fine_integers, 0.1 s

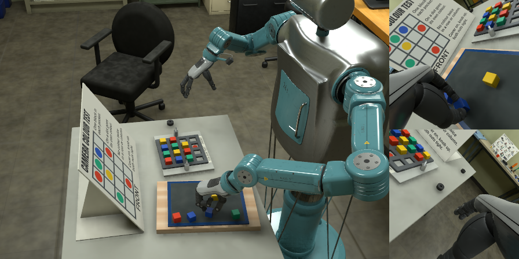R 353 -323 78, -11 0 -99, 99 0 -11, 96, tips 15 -12 123, 21 106 124, 4 106 125. L 510 261 56, 0 0 -100, -81 59 0, 7, tips 15 -31 124, 16 -62 125, 6 -43 70. Base. Camera 837 1112 1024, -25 -76 -60, -95 30 2
35299,-32260,7759,-21634,-21655,1162,9600,1502,-1203,12307,2122,10565,12425,403,10634,12532,51046,26134,5629,14203,-28003,24,655,1508,-3118,12363,1581,-6197,12495,648,-4348,7020,0,0,0

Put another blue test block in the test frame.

35274,-32253,7743,-21634,-21656,1162,9600,1500,-1198,12309,2123,10560,12426,403,10630,12534,50906,24418,7757,14318,-27942,20,0,1607,-4325,12003,1746,-5004,12132,646,-4343,6803,-2,19,-1
